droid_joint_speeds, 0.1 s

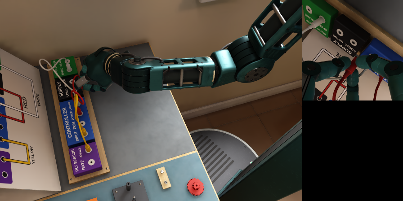R joints -59 9 87 -59 -66 -71, 430 354 103, 48 39 -79, -83 49 -26, 9, tips 0 -12 151, 12 7 152, -10 6 151. Torso joints 774. Base. Camera -5 544 757, 35 -39 -85, -68 -73 6

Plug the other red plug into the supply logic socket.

[0.05, 0.21, -0.65, -0.30, 0.24, 0.37, 1.00, 0.000, 0.000, 0.000, 0.000, 0.000, 0.000, 0.000, 0.000, 0.000, 0.000, 0.000, 0.000, 0.00]
